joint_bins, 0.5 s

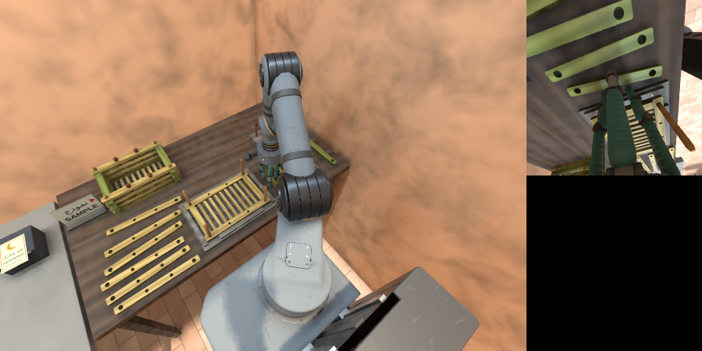R joints 44 -18 56 113 -3 12 39, 471 -257 26, -1 0 -100, -93 -37 0, 47. Torso joints 856. Base. Camera -1 125 861, 48 -35 -80, -59 -80 0

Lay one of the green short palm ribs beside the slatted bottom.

128 129 134 125 129 125 128 14 128 128 128 128
